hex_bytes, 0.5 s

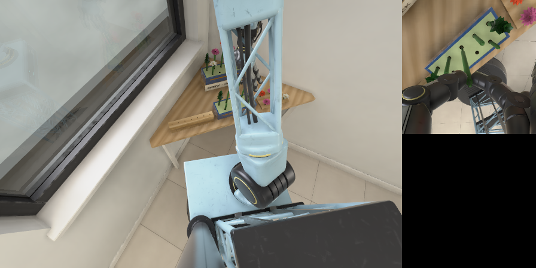R 209 650 626, 10 99 -6, 90 -12 -42, 3, tips 0 -14 175, 30 102 174, 0 12 178, -30 94 177. Camera 1667, 0 90 43, 100 0 0

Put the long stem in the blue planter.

8027F582F800800800FFF800800800800800800800800800800800800
